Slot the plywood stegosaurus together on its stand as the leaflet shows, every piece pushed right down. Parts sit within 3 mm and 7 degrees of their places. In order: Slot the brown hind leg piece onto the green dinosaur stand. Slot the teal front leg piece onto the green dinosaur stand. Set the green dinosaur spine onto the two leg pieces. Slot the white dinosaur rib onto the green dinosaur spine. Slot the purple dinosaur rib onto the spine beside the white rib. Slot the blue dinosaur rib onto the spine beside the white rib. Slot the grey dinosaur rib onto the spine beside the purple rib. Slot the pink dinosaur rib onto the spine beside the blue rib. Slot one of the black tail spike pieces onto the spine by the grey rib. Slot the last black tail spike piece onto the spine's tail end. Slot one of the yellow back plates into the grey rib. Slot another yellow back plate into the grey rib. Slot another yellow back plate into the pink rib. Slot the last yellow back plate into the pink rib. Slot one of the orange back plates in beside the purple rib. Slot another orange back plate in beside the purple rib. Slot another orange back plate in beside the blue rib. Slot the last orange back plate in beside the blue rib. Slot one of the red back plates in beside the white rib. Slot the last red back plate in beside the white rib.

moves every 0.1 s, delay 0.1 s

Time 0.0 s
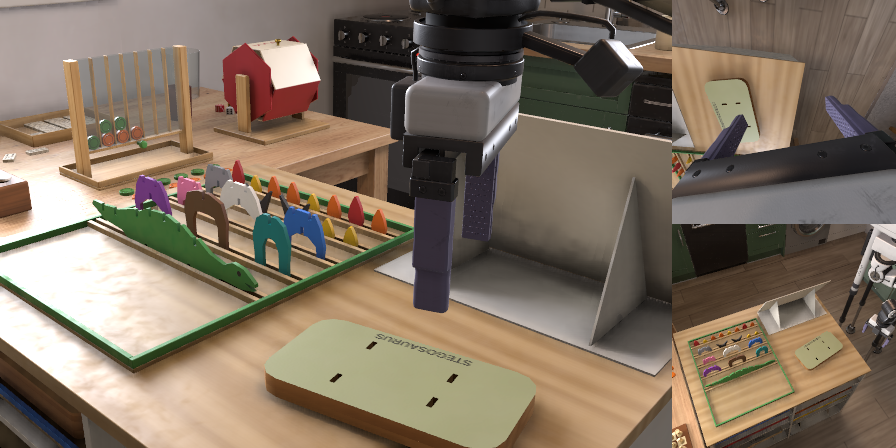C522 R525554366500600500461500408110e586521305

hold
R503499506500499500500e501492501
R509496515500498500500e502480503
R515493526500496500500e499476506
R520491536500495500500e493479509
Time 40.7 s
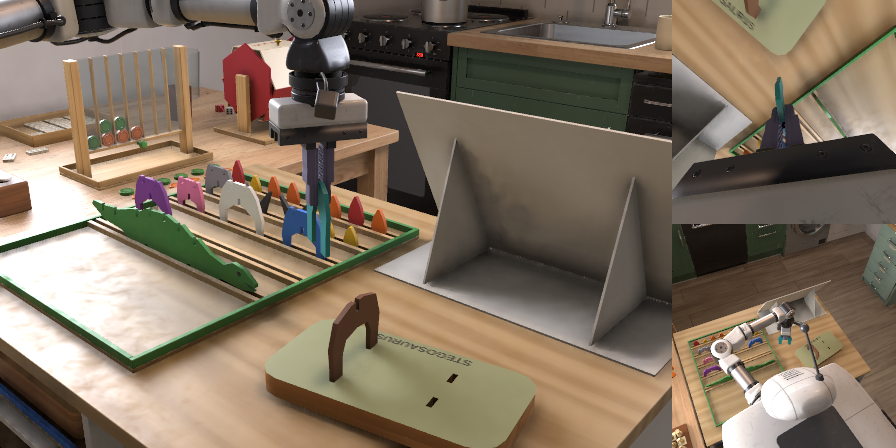C522 R500582473499600500405499468006e421524516

R525490461500519500500
R524491461500519499500
R524492461499519499500
R524495461499519500500
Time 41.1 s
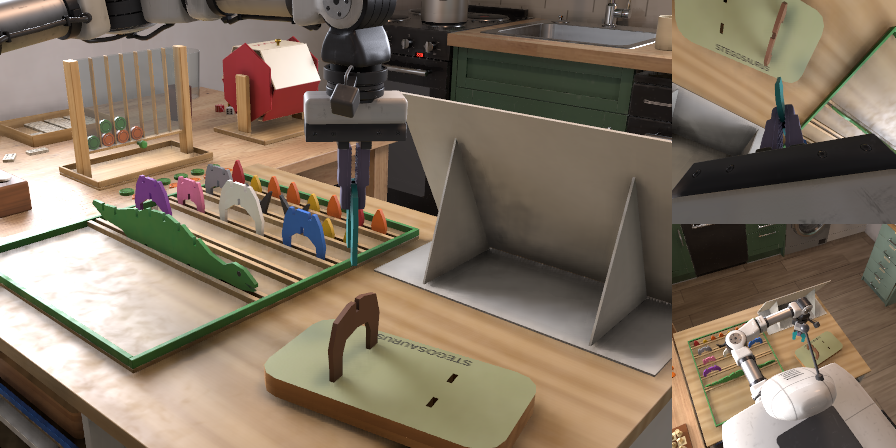C522 R511577457499600500400499495006e436522507

R524497461500519500500
R524501462500519499500
R525504463500519499500
R525511463500518500500
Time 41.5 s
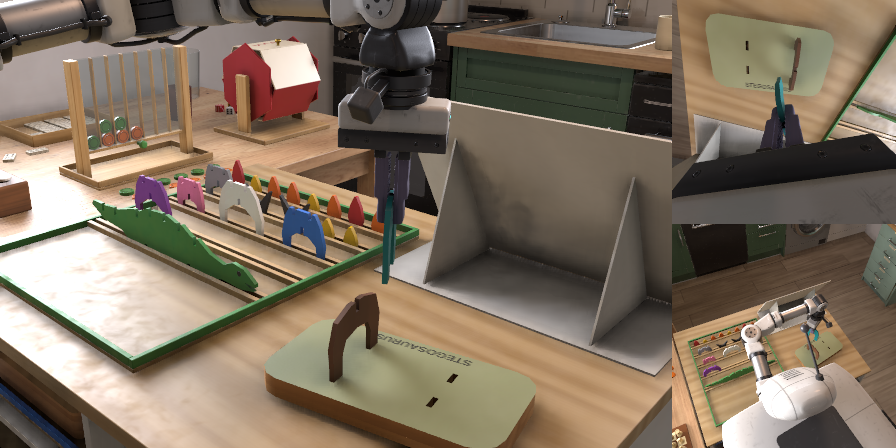C522 R521576441499600500403499522006e449522495

R524518461500518500500
R520526466500516499500
R515532475500512499500
R509533485500507499500
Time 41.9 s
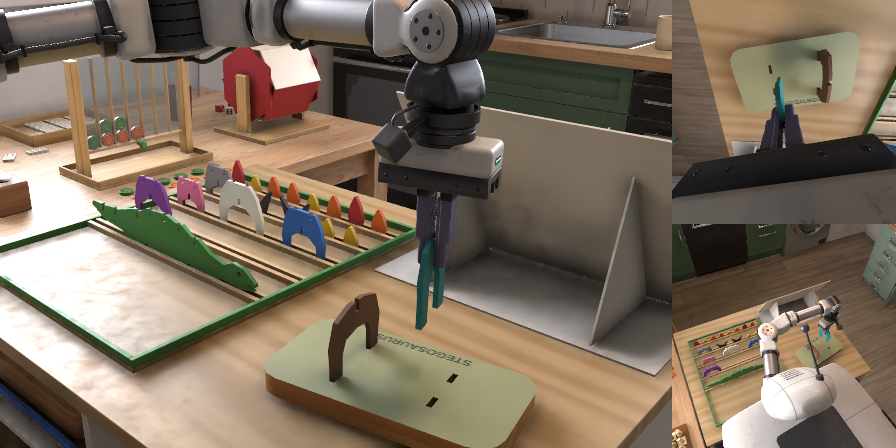C522 R530583425499600500411499546006e460526481

R504528492
R501519497500502500500
R500511500
R500506500500500500500
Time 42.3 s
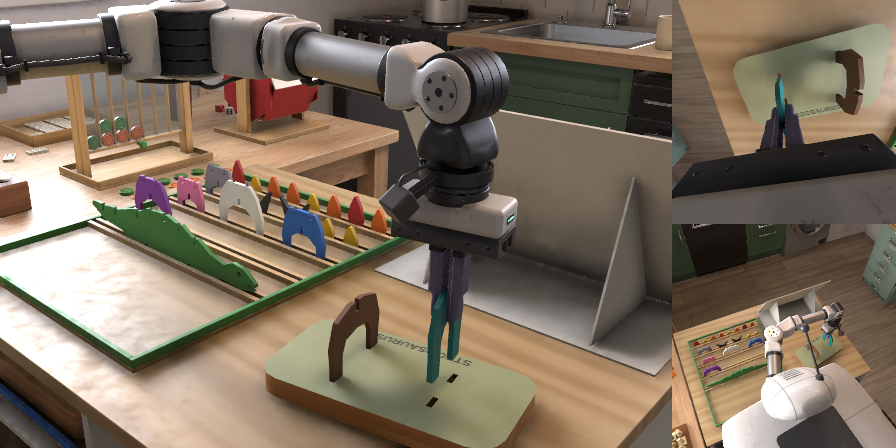C522 R533594421499600500415500552006e462532477

hold
hold
R500500501
hold
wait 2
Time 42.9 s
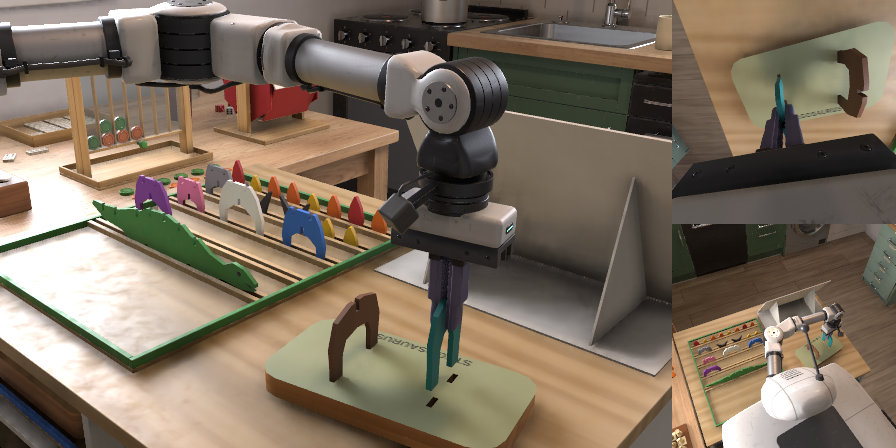C522 R533596421499600500415500552006e462533477

R500503499
R500506499499500499500
R500508500498500497500
R499507501497500495500
R498506500497500495500
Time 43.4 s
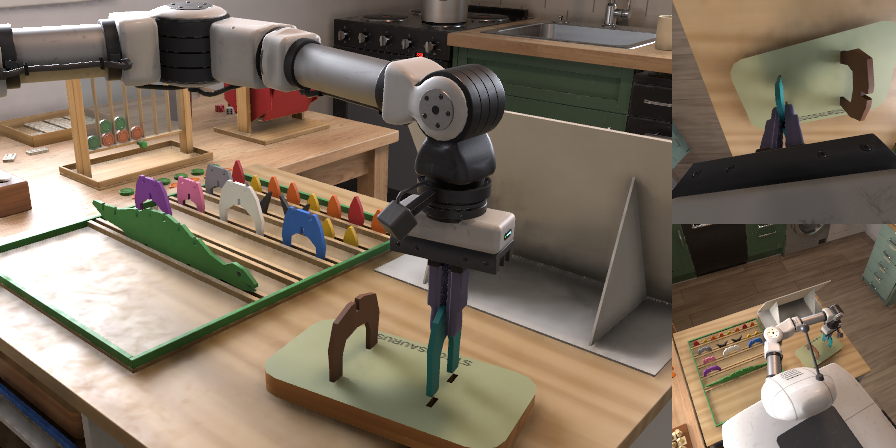C522 R533598421501600499415502552006e462534478

R499505500497500496500
R499505500
R499504501
R499502501
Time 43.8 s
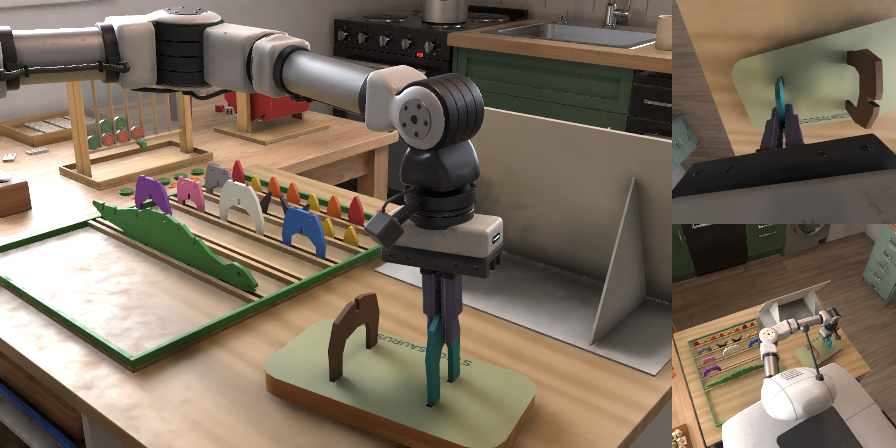C522 R532600421507600495415508552006e459536482

R498502502
R497502502
R497502502501500502500
R498501501502500504500
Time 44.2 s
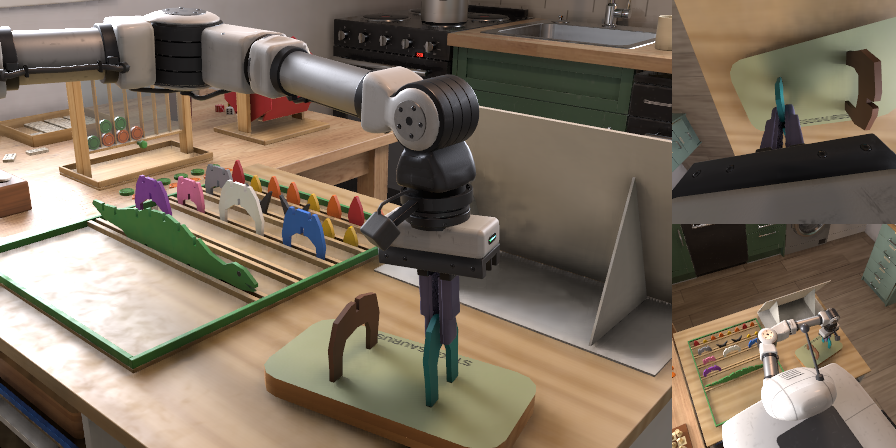C522 R532600422508600495415509552006e459536483

R499501500503500506500
R501502499504500506500
R502503498504500506500
R501504499
